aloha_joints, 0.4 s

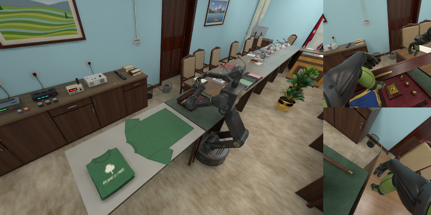R joints 77 54 -81 66 -110 50 -158, 635 -416 108, 0 0 -100, 100 -9 0, 29, tips 15 25 125, 24 69 126, 7 69 125, -10 40 66, -21 39 60. L joints 63 29 -66 125 24 -71 88, 470 -45 240, 24 -55 -80, -94 8 -33, 58, tips 15 -10 124, 21 -83 125, 4 -84 125, -12 -84 122, -28 -86 109. Torso joints 378. Base. Camera -265 1481 1147, 52 -59 -62, -73 -68 4
[1.100, 0.509, -1.149, 2.181, 0.423, -1.246, 1.529, 0.61, 0.015, -0.010, 0.124, 0.021, -0.083, 0.125, 0.004, -0.084, 0.125, -0.012, -0.084, 0.122, -0.028, -0.086, 0.109, 1.341, 0.936, -1.418, 1.155, -1.913, 0.878, -2.750, 0.30, 0.015, 0.025, 0.125, 0.024, 0.069, 0.126, 0.007, 0.069, 0.125, -0.010, 0.040, 0.066, -0.021, 0.039, 0.060, 0.378, 0.000, 0.000, 0.000]

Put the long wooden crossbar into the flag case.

[0.966, 0.540, -1.232, 2.306, 0.136, -1.246, 1.589, 0.60, 0.015, -0.011, 0.124, 0.021, -0.083, 0.125, 0.004, -0.084, 0.125, -0.012, -0.084, 0.122, -0.028, -0.086, 0.109, 1.344, 0.908, -1.429, 1.186, -1.960, 0.890, -2.674, 0.30, 0.015, 0.025, 0.125, 0.024, 0.069, 0.126, 0.007, 0.069, 0.125, -0.010, 0.040, 0.066, -0.021, 0.039, 0.060, 0.379, 0.000, 0.000, 0.000]
